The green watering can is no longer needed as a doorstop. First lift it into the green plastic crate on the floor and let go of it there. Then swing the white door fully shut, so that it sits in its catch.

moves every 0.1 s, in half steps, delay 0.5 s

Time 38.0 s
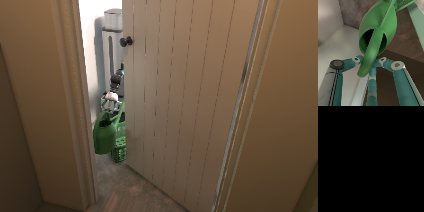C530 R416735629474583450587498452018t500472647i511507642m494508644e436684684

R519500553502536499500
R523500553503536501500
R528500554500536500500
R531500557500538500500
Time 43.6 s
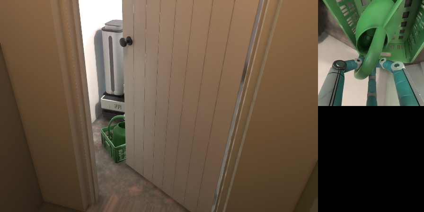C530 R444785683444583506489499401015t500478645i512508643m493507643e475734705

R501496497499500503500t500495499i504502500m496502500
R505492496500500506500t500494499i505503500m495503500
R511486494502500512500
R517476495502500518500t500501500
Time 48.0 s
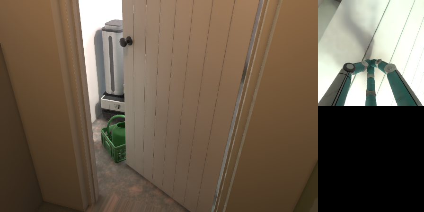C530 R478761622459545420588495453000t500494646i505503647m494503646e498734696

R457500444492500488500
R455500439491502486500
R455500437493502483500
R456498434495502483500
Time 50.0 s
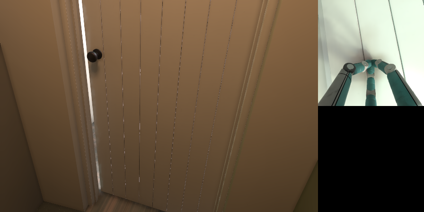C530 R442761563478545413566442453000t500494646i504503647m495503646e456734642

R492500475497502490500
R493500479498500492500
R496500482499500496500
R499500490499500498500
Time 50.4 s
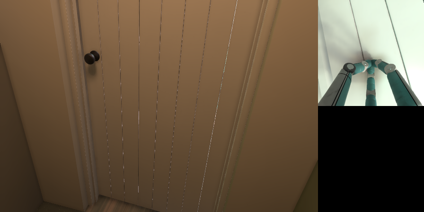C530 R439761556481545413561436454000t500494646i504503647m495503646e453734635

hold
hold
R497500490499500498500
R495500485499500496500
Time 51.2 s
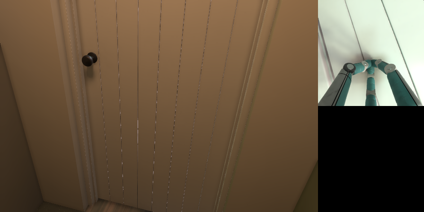C530 R438761550483545412556431454000t500494646i504503647m495502646e450734629

R498500486
R500500494
R502500506t500528480i465480465m534481467
R507500527t500507496i482490487m517491488
R512500551501500502500t500464509i525514507m474516508
R517500572501498504500t500431503i562536502m442535504
R521500586499498504500t500433500m442535503
R523500591499498504500t500456492i547528493m454527493
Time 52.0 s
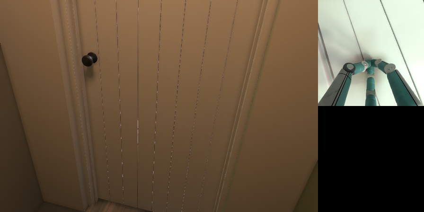C530 R438761550484545412555430454000t500494646i505502647m495502646e450734629

R522500588501498504500t500482494i521512493
R516500577501498504500
R514500563501498504500
R510500543
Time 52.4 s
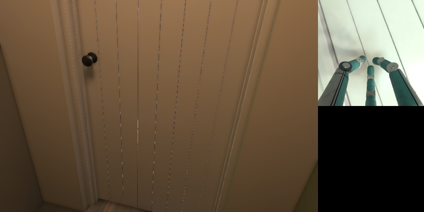C530 R440761559484545412556431455046t500462654i524513653m475514653e451734639

R507500527
R504500511
hold
hold
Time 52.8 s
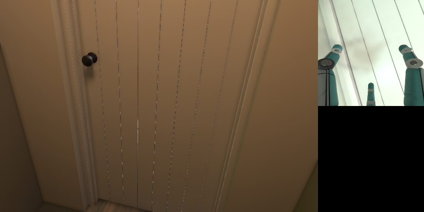C530 R444761578484544412559432456142t500418647i570540647m431540647e455734657

hold
hold
hold
hold
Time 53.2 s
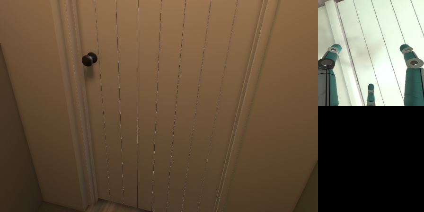C530 R446761585484544412560433456142t500417646i571541647m429541647e457734664

hold
hold
hold
hold
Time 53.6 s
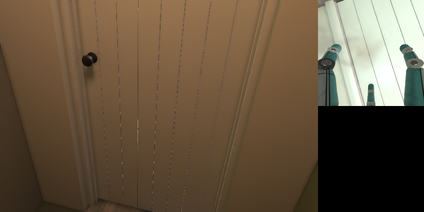C530 R446761584484544412560433456142t500417646i571541647m429541646e457734664

hold
hold
hold
hold
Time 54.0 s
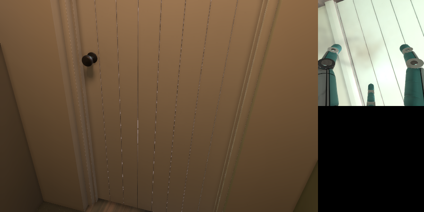C530 R446761584484544412560433456142t500417646i571541647m429541646e457734664

done
